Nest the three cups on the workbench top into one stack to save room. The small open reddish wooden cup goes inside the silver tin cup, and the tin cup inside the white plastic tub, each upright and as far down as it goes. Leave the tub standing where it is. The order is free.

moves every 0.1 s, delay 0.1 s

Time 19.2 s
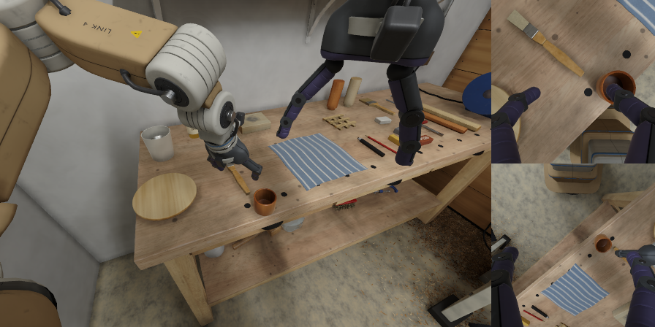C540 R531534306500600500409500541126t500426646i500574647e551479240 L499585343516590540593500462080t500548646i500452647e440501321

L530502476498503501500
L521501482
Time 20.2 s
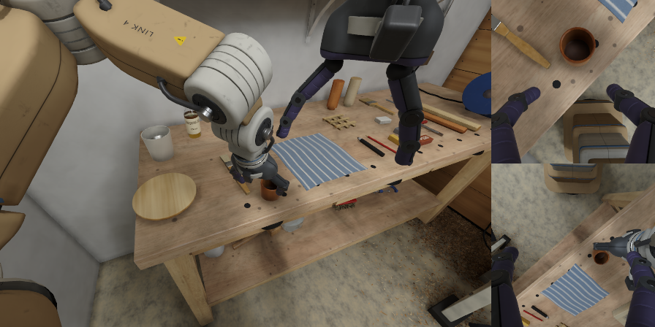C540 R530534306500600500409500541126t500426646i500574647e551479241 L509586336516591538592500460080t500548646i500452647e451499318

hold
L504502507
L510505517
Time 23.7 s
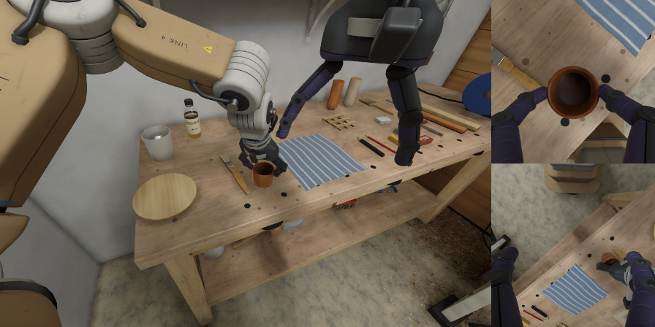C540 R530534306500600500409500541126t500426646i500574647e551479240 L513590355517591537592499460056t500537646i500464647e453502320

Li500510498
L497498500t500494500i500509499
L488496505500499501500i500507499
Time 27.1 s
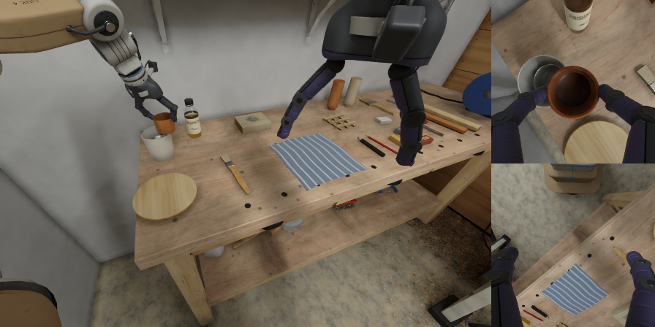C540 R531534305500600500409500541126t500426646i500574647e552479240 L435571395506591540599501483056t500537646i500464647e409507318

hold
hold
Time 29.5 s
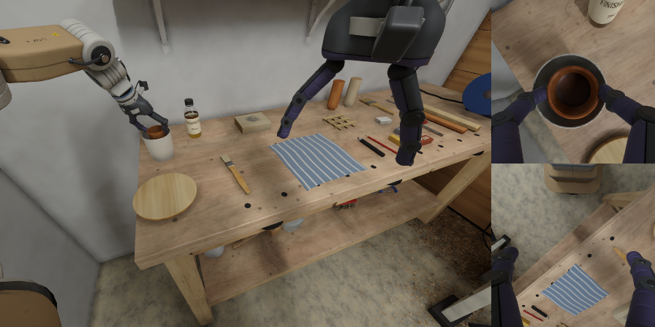C540 R531534306500600500409500541126t500426646i500574647e552479240 L423585401511591540599496484056t500537646i500464647e404516320

L500499498t500503500i500497500
L500498498t500501500i500499500
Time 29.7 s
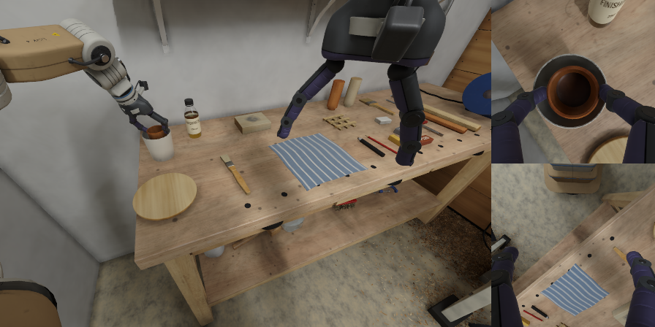C540 R531534306500600500409500541126t500426646i500574647e552479240 L423585401510591539599496484058t500538646i500463647e404516320

L500491498t500502500i500498500
L500481498t500505500i500495500
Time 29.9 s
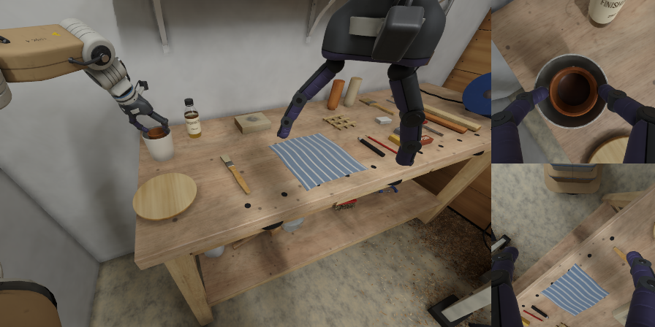C540 R531534305500600500409500541126t500426646i500574647e552479240 L423584401510591539599496484060t500539646i500462647e404516320

L500472497t500508500i500492500
L500467497t500504500i500496500
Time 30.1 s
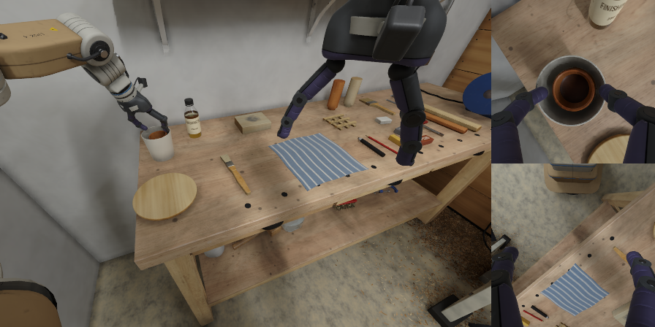C540 R531534305500600500409500541126t500426646i500574647e552479240 L423579401510591540599497484068t500543646i500458647e405513319

L500471498t500506500i500494500
L501480499
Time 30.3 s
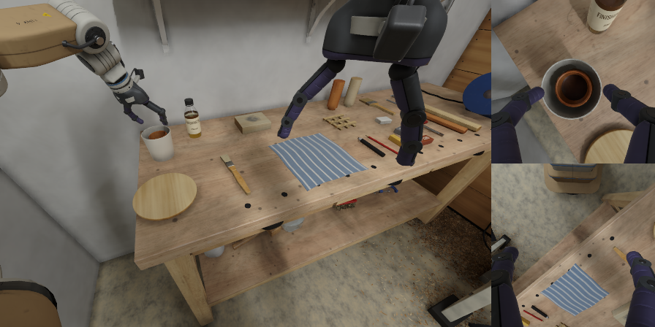C540 R531534305500600500409500541126t500426646i500574647e552479240 L423573401510591540599496483073t500545646i500456647e407510319

L501488498i500496500
hold
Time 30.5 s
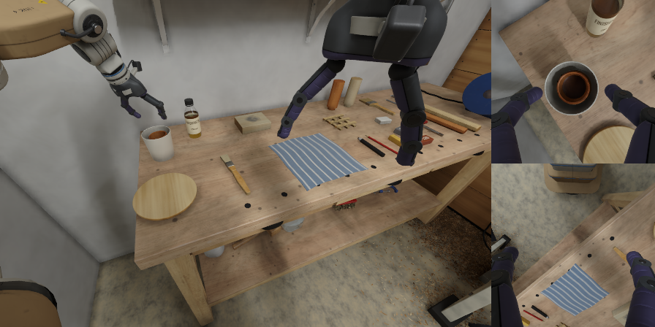C540 R531534305500600500409500541126t500426646i500574647e552479240 L423571401510591539599497483078t500548646i500453647e409509319

hold
L500499498
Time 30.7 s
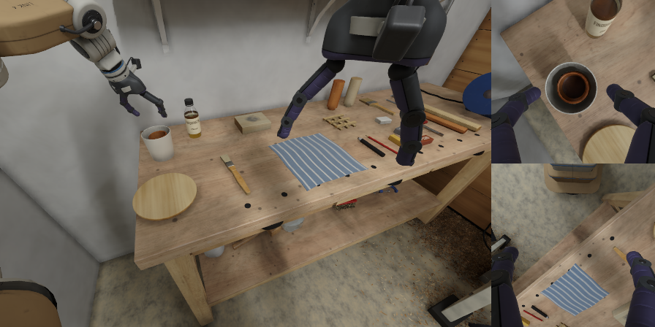C540 R531534305500600500409500541126t500426646i500574647e552479240 L423570401510591539599497484080t500549646i500452647e409509319

hold
hold
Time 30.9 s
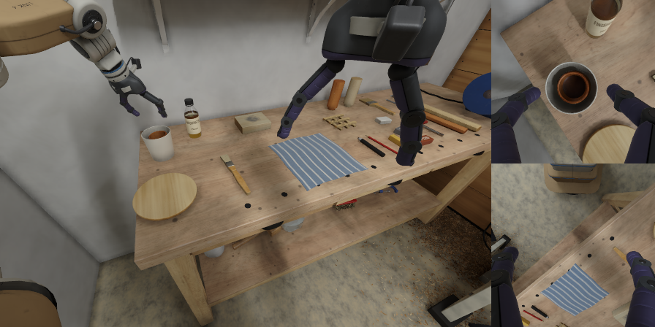C540 R531534305500600500409500541126t500426646i500574647e552479240 L423570401510591539599497484080t500549646i500452647e409509319

hold
hold
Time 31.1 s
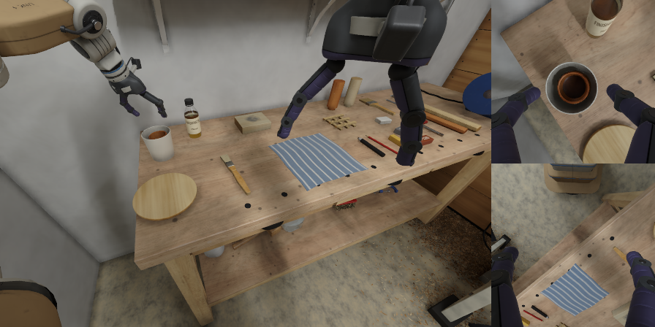C540 R531534305500600500409500541126t500426646i500574647e552479240 L423570401510591539599497484080t500549646i500452647e409509319

hold
hold
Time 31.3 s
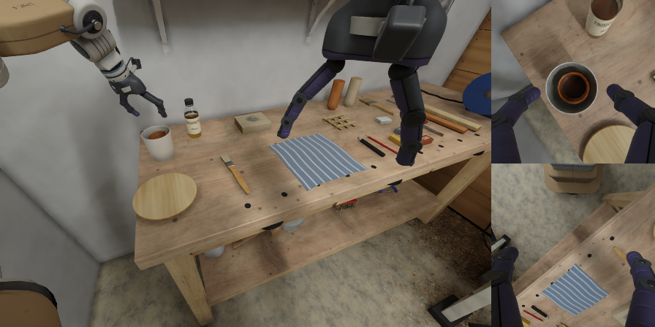C540 R531534305500600500409500541126t500426646i500574647e552479240 L423570401510591539599497484080t500549646i500452647e409509319

hold
hold
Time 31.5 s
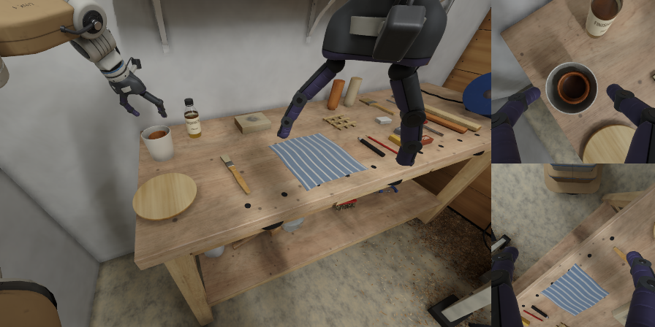C540 R531534305500600500409500541126t500426646i500574647e552479240 L423570401510591539599497484080t500549646i500452647e409509319

hold
hold
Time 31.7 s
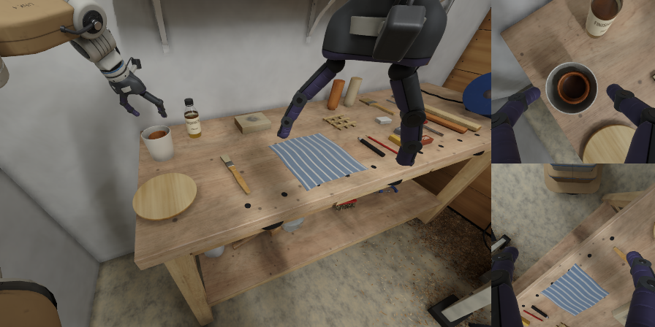C540 R531534305500600500409500541126t500426646i500574647e552479240 L423570401510591539599497484080t500549646i500452647e409509319

hold
hold
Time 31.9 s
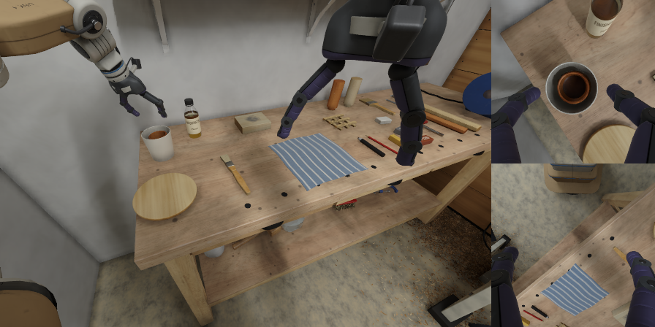C540 R531534305500600500409500541126t500426646i500574647e552479240 L423570401510591539599497484080t500549646i500452647e409509319

hold
hold
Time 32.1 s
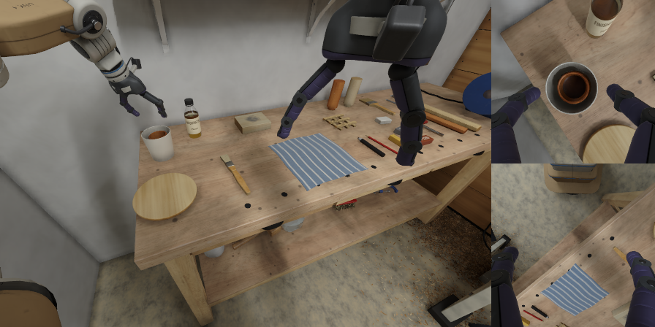C540 R531534305500600500409500541126t500426646i500574647e552479240 L423570401510591539599497484080t500549646i500452647e409509319

hold
hold
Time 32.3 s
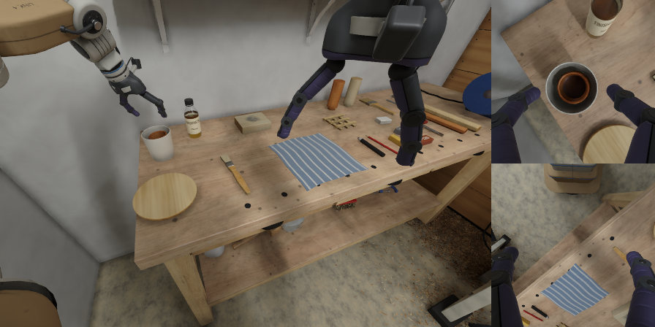C540 R531534305500600500409500541126t500426646i500574647e552479240 L423570401510591539599497484080t500549646i500452647e409509319

done
